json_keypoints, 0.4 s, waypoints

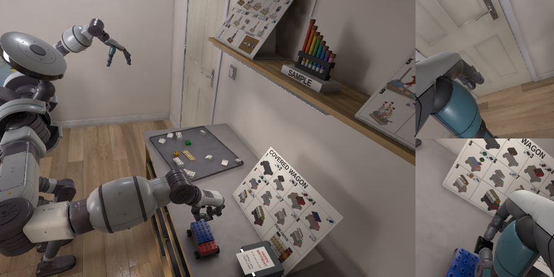R 651 -761 114, 8 -1 -100, 99 -12 8, 6, tips 24 39 133, 26 76 136, 9 55 81. L 599 481 330, 0 0 -100, -98 -18 0, 119, tips 21 14 152, 30 -130 154, 6 -130 154. Camera 269 -1279 866, 46 71 -53, 87 -47 11
{"right": {"points": [641.0, -759.9, 233.2, 637.5, -759.0, 112.6, 663.6, -762.2, 114.7], "thumb": [23.7, 38.8, 133.2], "index": [26.4, 75.8, 135.6], "middle": [8.8, 55.4, 81.3]}, "left": {"points": [599.2, 480.8, 449.6, 530.9, 468.6, 329.5, 667.8, 493.0, 329.6], "thumb": [21.4, 13.5, 151.9], "index": [29.9, -129.6, 153.6], "middle": [5.8, -130.2, 154.5]}}

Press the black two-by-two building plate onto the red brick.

{"right": {"points": [613.8, -828.2, 221.7, 613.3, -828.7, 101.3, 633.0, -831.8, 102.9], "thumb": [24.8, 44.3, 131.2], "index": [27.5, 70.3, 133.0], "middle": [8.8, 55.4, 79.4]}, "left": {"points": [599.6, 480.9, 449.3, 531.2, 468.7, 329.3, 668.0, 493.1, 329.3]}}
